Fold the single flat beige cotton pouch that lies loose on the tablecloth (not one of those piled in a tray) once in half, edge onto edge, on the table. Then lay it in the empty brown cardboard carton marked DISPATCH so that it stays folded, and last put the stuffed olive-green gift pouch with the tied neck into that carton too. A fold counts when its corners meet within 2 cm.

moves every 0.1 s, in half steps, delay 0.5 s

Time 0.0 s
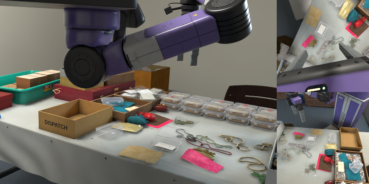C514 R545539527500600500474500597110e556499447

R498498499
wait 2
Re503496499
Re503492497
Re503490497
R501500498e504492495
Re506488496
Re506486496
Re506486496
Re506484496
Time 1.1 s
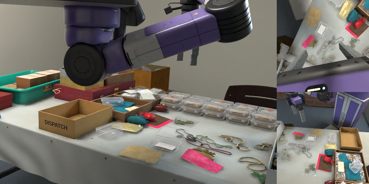C514 R545540527500600500474500597110e556498447

Re506482496
Re506484496
Re506484496
Re506484496
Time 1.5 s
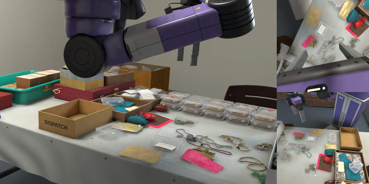C514 R545540527500600500474500597110e557495446

Re505484498
Re505484498
Re505482498
Re505480498
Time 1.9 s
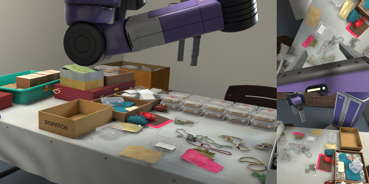C514 R545540527500600500474500597110e559491445

Re505482498
Re503482497
Re503484497
Re503484497
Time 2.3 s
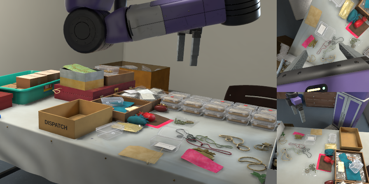C514 R545540527500600500474500597110e560487445

R498496499e503484499
Re503488499
hold
R500496500e501490498
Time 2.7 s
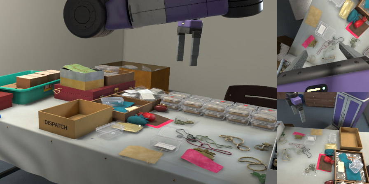C514 R545540527500600500474500597110e561483444

hold
R498494499e500494500
hold
hold
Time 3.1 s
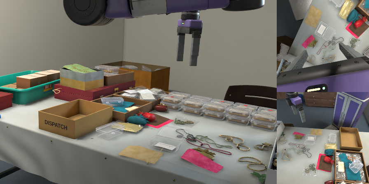C514 R545540527500600500474500597110e561481444

hold
R493516495500506500483
R488538491500514500460
R481558488500522500460
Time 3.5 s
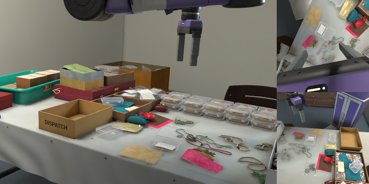C514 R545540527500600500474500597110e561479444

R478572485501526498466
R475582482501530498500
R473586481500532500500
R473588481500532500500
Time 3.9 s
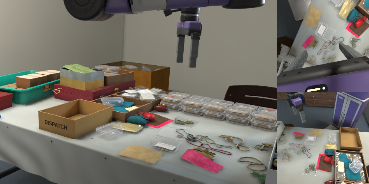C514 R544544526500600500479500598091e562482443

R473588481500532500500e493568484
R473588481502532501500
R474588484503532499500
R473584485506530496500
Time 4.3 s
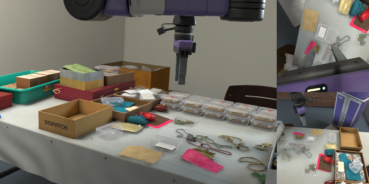C514 R539562522500600500502500600057e561491441

R475580486510528495500
R481572488512524496500
R484564492510520495500
R487562495506512496500e477552482
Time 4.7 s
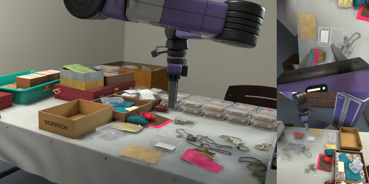C514 R533583519500600500527500596057e559506438

R490560498e481546493
R492548499
R494536500
R496518500
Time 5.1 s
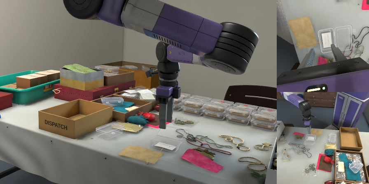C514 R529600516504600508544491589057e554520431

hold
hold
hold
R500498500
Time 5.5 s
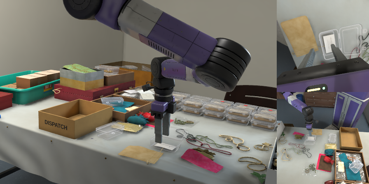C514 R527612516505600508546490588057e550528431

hold
R500496500
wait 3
R507504509502502501500
R514514518
R509524514499502502500
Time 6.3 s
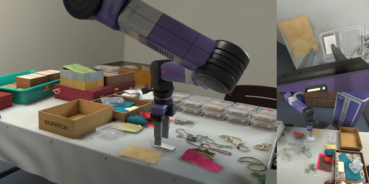C514 R527612516505600508546490588057e550528431

R502532505
R499528502
R499520502
R500514500
